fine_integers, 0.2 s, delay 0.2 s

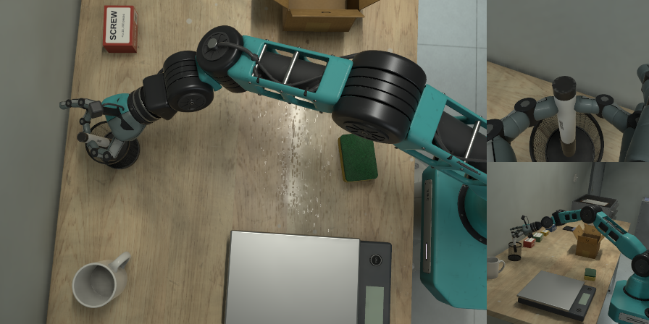R 805 -63 151, 82 38 -44, 42 -91 0, 10, tips 0 -15 107, 19 65 122, 0 10 109, -19 70 120. Camera 519 59 985, 1 -12 -99, -100 -6 0
80463,-6301,15103,-24311,-5362,-15158,1037,0,-1493,10740,1934,6480,12190,0,1023,10895,-1935,7044,12027

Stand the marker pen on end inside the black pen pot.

80258,-6229,11737,-24315,-5375,-15161,0,0,-289,10037,1935,6569,12180,0,-1093,9288,-1935,7430,11722
